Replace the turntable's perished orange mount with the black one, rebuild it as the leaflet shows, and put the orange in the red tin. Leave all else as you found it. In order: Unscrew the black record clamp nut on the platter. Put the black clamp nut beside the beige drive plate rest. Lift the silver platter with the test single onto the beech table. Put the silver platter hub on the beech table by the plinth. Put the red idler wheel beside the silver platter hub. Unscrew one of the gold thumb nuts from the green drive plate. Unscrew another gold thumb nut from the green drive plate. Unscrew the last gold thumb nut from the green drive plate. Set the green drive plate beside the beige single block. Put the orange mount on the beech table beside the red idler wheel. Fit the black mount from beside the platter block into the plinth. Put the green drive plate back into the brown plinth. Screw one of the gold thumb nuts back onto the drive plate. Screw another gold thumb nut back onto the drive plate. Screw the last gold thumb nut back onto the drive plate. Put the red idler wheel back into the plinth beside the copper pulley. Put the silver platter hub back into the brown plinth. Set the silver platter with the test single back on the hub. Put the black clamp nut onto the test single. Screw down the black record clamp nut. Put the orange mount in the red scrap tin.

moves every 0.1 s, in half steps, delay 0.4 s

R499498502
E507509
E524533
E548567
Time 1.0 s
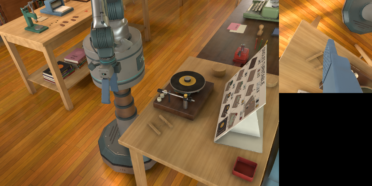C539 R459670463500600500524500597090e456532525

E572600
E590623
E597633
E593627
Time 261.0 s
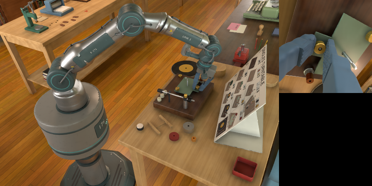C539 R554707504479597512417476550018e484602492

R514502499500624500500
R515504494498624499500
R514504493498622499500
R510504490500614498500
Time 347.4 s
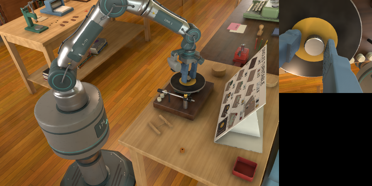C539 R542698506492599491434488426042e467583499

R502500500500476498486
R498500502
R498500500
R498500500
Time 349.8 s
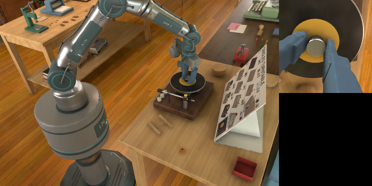C539 R544698514496599511465488593032e467583496

R513500489502620499500
R511500487499620498500
R508500485499620499500
R502498482501620498500
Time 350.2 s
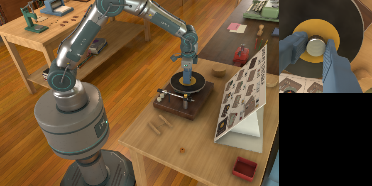C539 R548698514506599510551488585032e465581496

R499498480501620498500
R495498481500620498500
R493498483500620500500
R489500485500620500500
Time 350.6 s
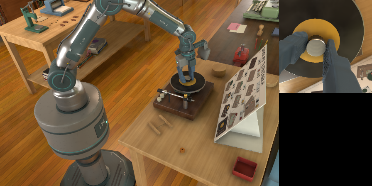C539 R550698511511599503596488525032e464581497

R486498487498612501515
R491498490499572499506
R496496495498518499511
R507494500498454499500
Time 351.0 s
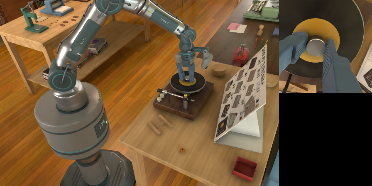C539 R549698507510599494580488441032e464581498

R513494505498406499500
R514494511500384500500
R509496516500378500500
R503496519499378498500
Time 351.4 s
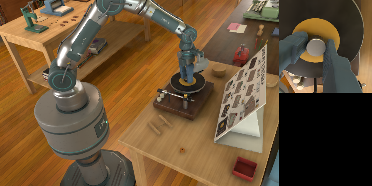C539 R548698506507599491560488421033e465581499

R495496520499380498500
R493496520502380500500
R489498518502380500500
R485498515502380501500
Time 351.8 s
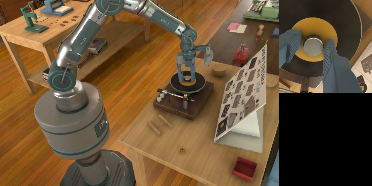C539 R551698509512599498598488485043e465581498

R482496511500380500500
R480496507500380500500
R477498503501380502500
R477500498501380502500
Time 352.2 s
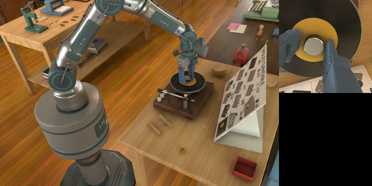C539 R549698514509599508573488567043e465581497

R478500495502380500500
R479498490502380500500
R480496485500380500500
R483496483500380500500
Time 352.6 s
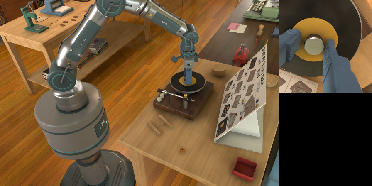C539 R545698515498599512483488598043e466582497

R487496482500380500500
R493498479498380501500
R498498478498380501500
R501498478500380500500
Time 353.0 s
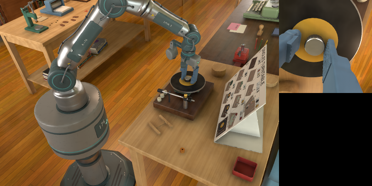C539 R541698513490599506413488548043e467583497

R506498479500380500500
R510498480498380499500
R513496485498380499500
R518496490500380497500
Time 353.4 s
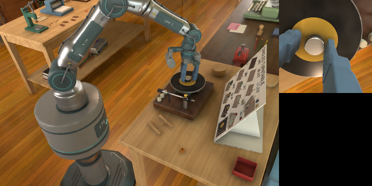C539 R541698508488599496408488462043e468584498

R518498495500388500495
R510500499500430500500
R502500502500474498484
hold
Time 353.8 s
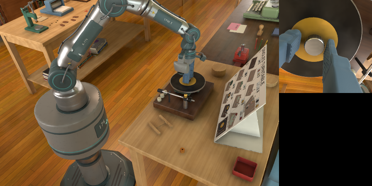C539 R544698505497599489472488405043e467583499

R498498500
R498498500500502500500
R498498500500502500493
R498498498500502500504
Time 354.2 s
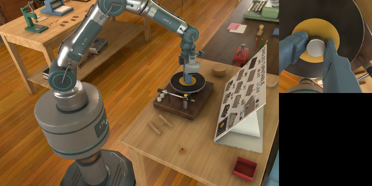C539 R546699506500599488504488401031e466583499

hold
hold
hold
hold
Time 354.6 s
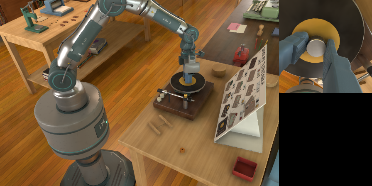C539 R546699506500599488503488401031e466583499

hold
R490498500500550500500
R484498502500598500500
R483498506500618500500
R482498508500620500500
R487498513500622500500
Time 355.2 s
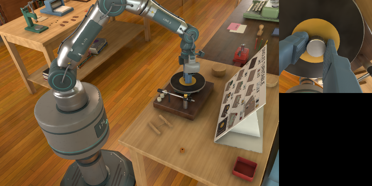C539 R546699506500599488503488401031e467583499

R488498514500622500500
R492498516500620500500
R496498518501620503500
R500498516502620502500
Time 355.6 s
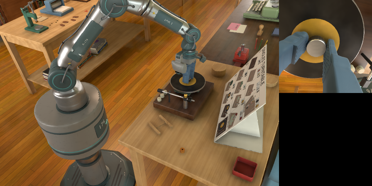C539 R543699507492599492431488429031e468584499

R506498516502620500500
R509498514500620500500
R512498512501620502500
R514498509503618500500
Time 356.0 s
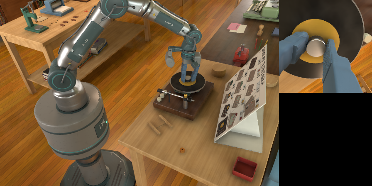C539 R541699510488599501401488510031e468584498

R516498505503618499500
R516498502503620499500
R517498496502620498500
R515498493502620500500
